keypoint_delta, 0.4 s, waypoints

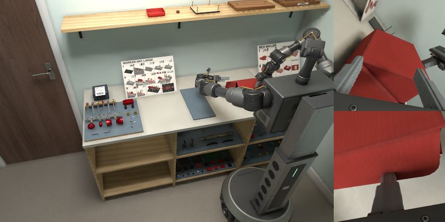R 690 1093 1529, -24 95 20, 96 20 22, 0. L 472 1109 1640, 99 9 14, 17 -69 -71, 80. Base. Camera 2037, 0 66 75, 100 0 0

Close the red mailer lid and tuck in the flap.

R500501501499500499499500499 L508517519499495504500502497 B500500500
